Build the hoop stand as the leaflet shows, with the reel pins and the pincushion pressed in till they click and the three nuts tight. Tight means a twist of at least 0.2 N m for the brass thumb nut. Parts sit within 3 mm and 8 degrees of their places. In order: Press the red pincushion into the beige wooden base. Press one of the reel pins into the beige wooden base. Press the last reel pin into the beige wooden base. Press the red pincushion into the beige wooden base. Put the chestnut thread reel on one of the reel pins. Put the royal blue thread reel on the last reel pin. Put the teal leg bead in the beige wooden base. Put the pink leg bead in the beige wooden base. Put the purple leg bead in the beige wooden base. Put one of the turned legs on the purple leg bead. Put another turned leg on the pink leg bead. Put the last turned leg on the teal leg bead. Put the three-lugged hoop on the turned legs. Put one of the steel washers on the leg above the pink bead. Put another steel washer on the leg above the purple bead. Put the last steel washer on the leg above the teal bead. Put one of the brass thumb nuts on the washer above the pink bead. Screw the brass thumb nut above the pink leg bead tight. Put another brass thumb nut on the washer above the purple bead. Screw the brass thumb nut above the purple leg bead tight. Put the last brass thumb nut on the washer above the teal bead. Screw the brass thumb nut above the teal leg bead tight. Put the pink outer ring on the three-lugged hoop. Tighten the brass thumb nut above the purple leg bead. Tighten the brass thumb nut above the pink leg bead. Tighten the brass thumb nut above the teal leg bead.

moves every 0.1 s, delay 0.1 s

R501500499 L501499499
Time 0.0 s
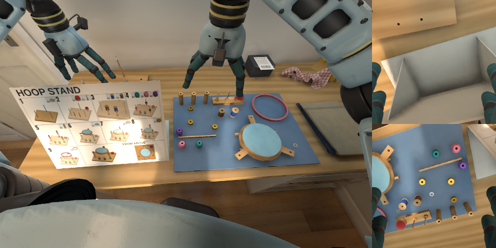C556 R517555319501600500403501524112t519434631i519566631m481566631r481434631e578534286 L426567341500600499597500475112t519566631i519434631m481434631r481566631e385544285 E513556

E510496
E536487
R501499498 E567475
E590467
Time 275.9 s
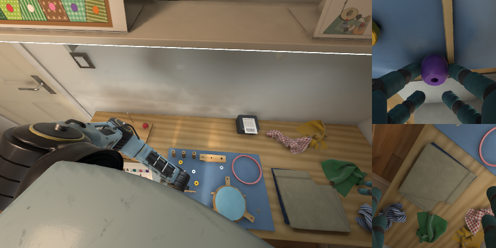C557 R635603250500600500449500586112t519434631i519566631m481566631r481434631e614546176 L470698283459591510474499403026t518522632i519479632m481483631r481517631e440601306 E529557

Lm500505500r500495500
Lt501499500m500505500r500495500
Lt501500500m500505500r500495500
Lm500505500r500495500
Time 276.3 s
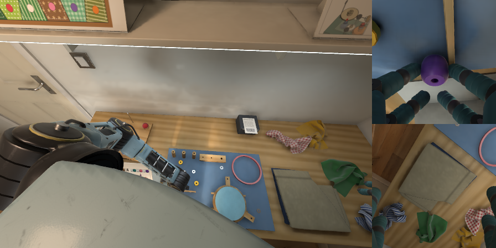C557 R635603250500600500449500586112t519434631i519566631m481566631r481434631e614546176 L470698283459591510474499403027t518522631i519479631m481488631r481511631e440601305 E529557

Lm500505500r500495500
Lm500505500r500495500
L499500500t500497499i500504499m500504498r500496498
L500499500t500495499i500506499m500505497r500495497
L501496500i500506499m500505497r500495497
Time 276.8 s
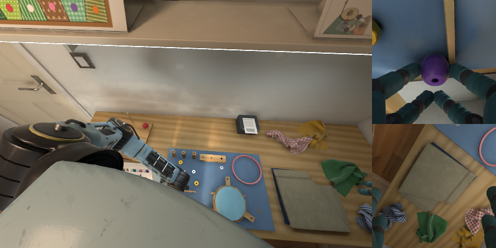C557 R635603250500600500449500586112t519434631i519566631m481566631r481434631e614546176 L470698283459590510474499403027t518523631i519479631m481493632r481506632e440601305 E529557

L502491500
L504487500
L506484500i500504499m500504498r500496498
L508482500t500497499
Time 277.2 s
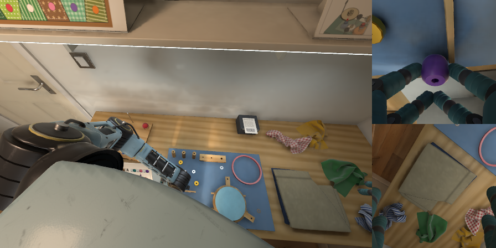C557 R635603250500600500449500586112t519434631i519566631m481566631r481434631e614546176 L471695283459590511474499403025t518522631i519480631m481493631r481506631e439600306 E529557

L509479500
L511478502
L514478507e507493509
L517478515
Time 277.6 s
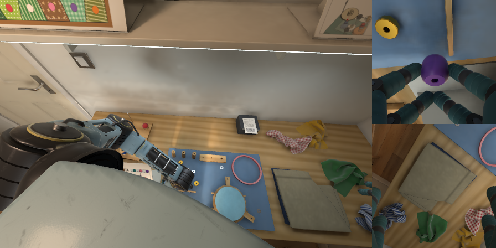C557 R635603250500600500449500586112t519434631i519566631m481566631r481434631e614546176 L475688283459591511474500403025t518521631i519480631m481493630r481506630e439599308 E529557

L521478523
L523478528
L524477532
L521477535
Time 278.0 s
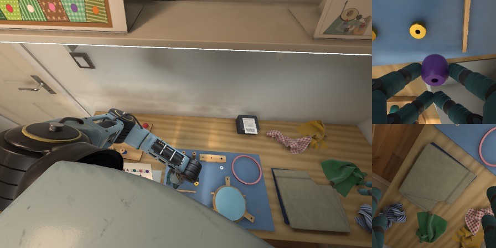C557 R635603250500600500449500586112t519434631i519566631m481566631r481434631e614546176 L482680290459590511474500403025t518521631i519480631m481493630r481506630e442596312 E529557

L516477539
L508478542e500483516
L497478544e493480516
L488478544e485478515
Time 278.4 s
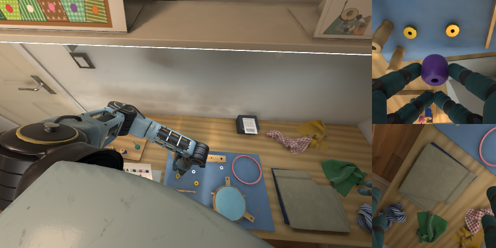C557 R634603250500600500449500586112t519434631i519566631m481566631r481434631e613546176 L489672304459591510474499403025t518521631i519480631m481493630r481506630e444591317 E529557

L483478544
L481478544
L480478543
L480477542
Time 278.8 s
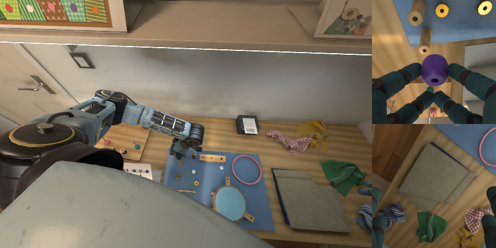C557 R634603250500600500449500586112t519434631i519566631m481566631r481434631e614546175 L485664320459591510474499403025t518521631i519480631m481493630r481506630e438583321 E529557

L478477540
L475476538
L473475536
L474476532
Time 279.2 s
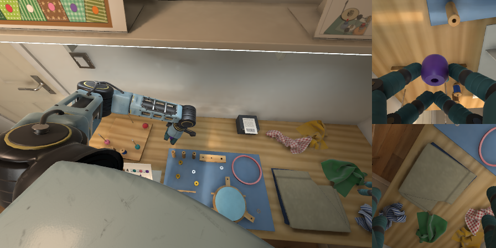C557 R634603250500600500449500586112t519434631i519566631m481566631r481434631e614546175 L477656335459591510474499403025t518521631i519480631m481493630r481506630e430576323 E529557

L478479526
L483484519
L489489513
L493494507
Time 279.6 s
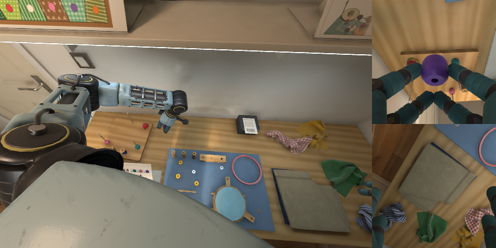C557 R635603250500600500449500586112t519434631i519566631m481566631r481434631e614546175 L470648345459591510474499403025t518521631i519480631m481493630r481506630e423570323 E529557

hold
L498499500
hold
hold
R499501499 L499502499
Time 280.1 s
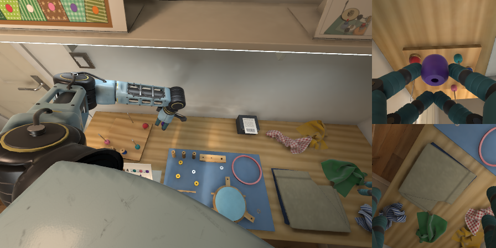C557 R635603250500600500449500586112t519434631i519566631m481566631r481434631e614546175 L468646347459590511474500403025t518521631i519480631m481493630r481506630e422569323 E529557

R499507499e501510501 L499508499e502505502
R499516499e501519501 L499516499e502514502
R499525499e501525501 L499524499e502522501
R499528500e501524501 L499527500e502525500
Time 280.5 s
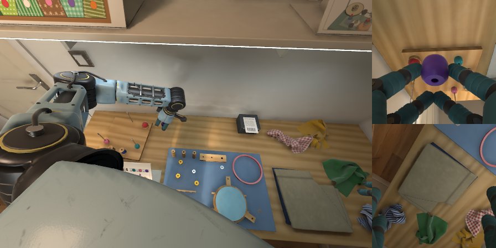C557 R635603250500600500449500586112t519434631i519566631m481566631r481434631e614545175 L468647347459590511474500403025t518521631i519480631m481493630r481506630e422567323 E529557

R499525500e501522501 L499526499e502524500
R499523499e501521501 L499524499e501523500
R499521499e500522501 L499522499e501522500
R498520499e500522501 L499520499e500522501
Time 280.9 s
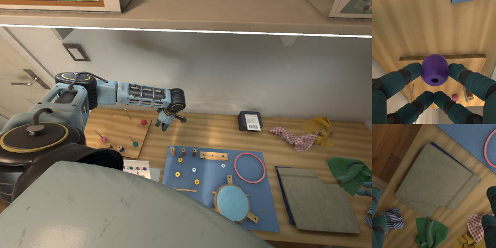C557 R635605250500600500449500586112t519434631i519566631m481566631r481434631e614545175 L468648347459590511474499403025t518521631i519480631m481493630r481506630e422568323 E529557

R499518499e500523501 L499518500e499522501
R499515499e500521501 L499514500e499519501
hold
hold
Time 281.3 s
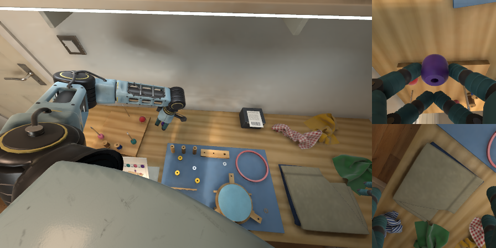C557 R635603250500600500449500586112t519434631i519566631m481566631r481434631e614545175 L468646347459590511474500403025t518521631i519480631m481493630r481506630e422567323 E529557

hold
hold
hold
L496499502
L492498504
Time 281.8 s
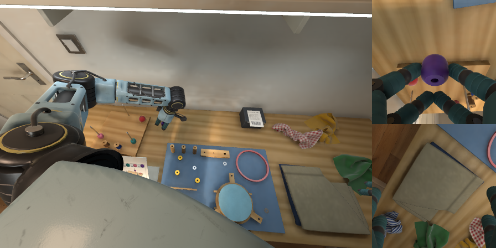C557 R635603250500600500449500586112t519434631i519566631m481566631r481434631e614546175 L468646347459590511474499403025t518521631i519480631m481493630r481506630e422568324 E529557

L484496509
L477494513
L468491518
L462488521
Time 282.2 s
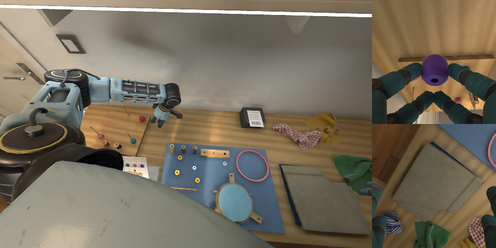C557 R635603250500600500449500586112t519434631i519566631m481566631r481434631e614546175 L462645351459590511474499403025t518521631i519480631m481493630r481506630e419566322 E529557

L458486524
L456486525
R499499499 L455486526
L454487526
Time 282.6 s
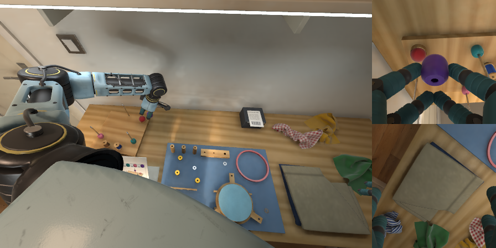C557 R635603250500600500449500586112t519434631i519566631m481566631r481434631e614546175 L447640360459591510474499403025t518521631i519480631m481493630r481506630e410561319 E529557

L453489526
L452490526
L451493527
L451497526
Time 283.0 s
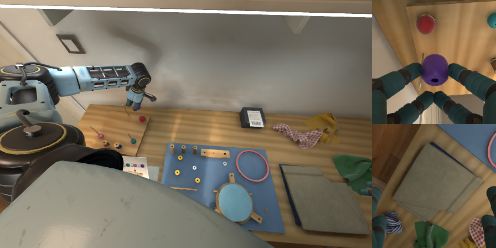C557 R635603250500600500449500586112t519434631i519566631m481566631r481434631e614546175 L431636370459591510474499403025t518521631i519480631m481493630r481506630e404557315 E529557

L452499524
L454498522
L460500520
L467503517501501501500
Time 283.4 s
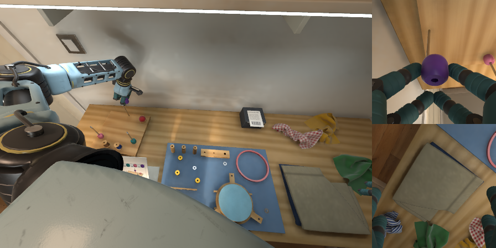C557 R635603250500600500449500586112t519434631i519566631m481566631r481434631e614546175 L414635379459591510474499403025t518521631i519480631m481493630r481506630e402556313 E529557

L476506513i500506498
L483507509r500495498e505501505
L491508504
L496508501
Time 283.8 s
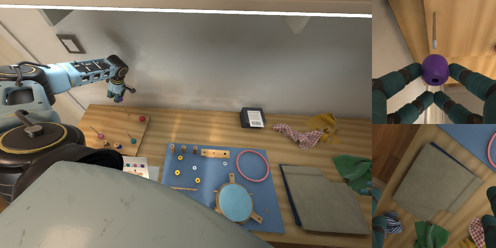C557 R635603250500600500449500586112t519434631i519566631m481566631r481434631e614546175 L405638384458590510474499404025t518522631i519481631m481493630r481506630e403556313 E529557

L499507498t500497500i500505499r500496499
L501505498
hold
hold
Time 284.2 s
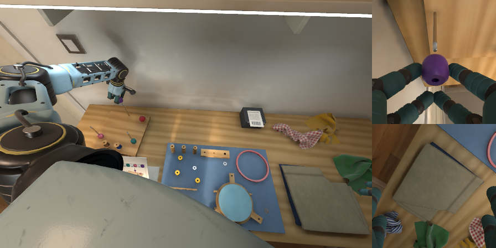C557 R635603250500600500449500586112t519434631i519566631m481566631r481434631e614546175 L405640384458590511474499404025t518522631i519481631m481493630r481506631e404557314 E529557

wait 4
L500499498
hold
hold
hold
L498501499
L497503500
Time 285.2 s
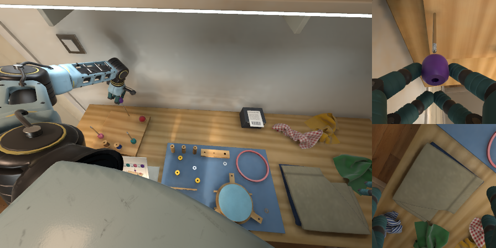C557 R635603250500600500449500586112t519434631i519566631m481566631r481434631e614546175 L405640384458590511474499404025t518522631i519481631m481493630r481506631e403557314 E529557

L497505500
L498505500
L499505499
L500504499
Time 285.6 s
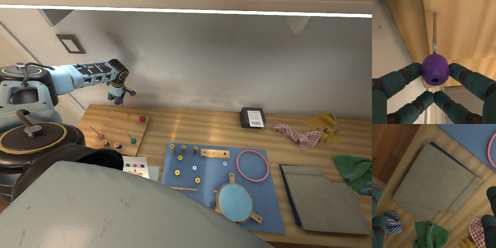C557 R635603250500600500449500586112t519434631i519566631m481566631r481434631e614546175 L404642384458590511474499404025t518522631i519481631m481493630r481506631e404557314 E529557

hold
hold
hold
L500501499
L501502499
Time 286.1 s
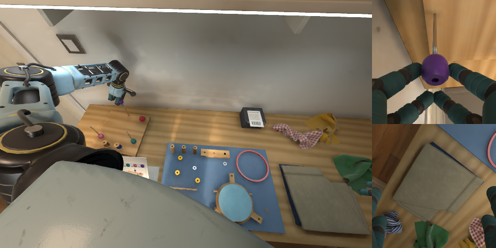C557 R635603250500600500449500586112t519434631i519566631m481566631r481434631e614546175 L404643384458590511474499404025t518522631i519481631m481493630r481506631e404558314 E529557

L501503499
L500504499
L500505499
L500506499
